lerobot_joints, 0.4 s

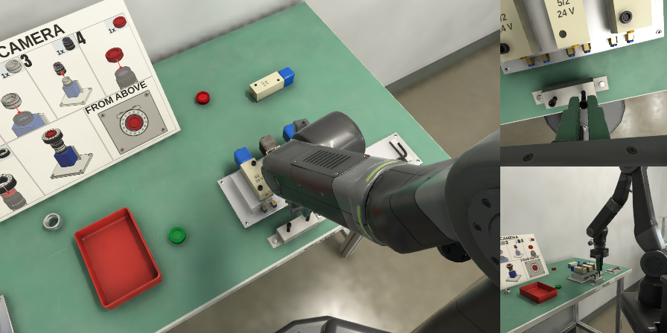R joints -48 24 114 0 43 12, 332 203 893, 0 0 -100, 59 -81 0, 9. Torso joints 421. Base. Camera 25 233 1594, 46 12 -88, 25 -97 -1
{"j1.pos": -47.9, "j2.pos": 23.5, "j3.pos": 113.9, "j4.pos": -0.3, "j5.pos": 42.5, "j6.pos": 11.8, "grip.pos": 8, "t1.pos": 421.3, "forward.pos": 0.0, "left.pos": 0.0, "turn_left.pos": 0.0}

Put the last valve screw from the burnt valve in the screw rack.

{"j1.pos": -47.7, "j2.pos": 23.8, "j3.pos": 114.0, "j4.pos": -0.3, "j5.pos": 42.4, "j6.pos": 29.1, "grip.pos": 0, "t1.pos": 421.3, "forward.pos": -0.1, "left.pos": 0.0, "turn_left.pos": 0.0}
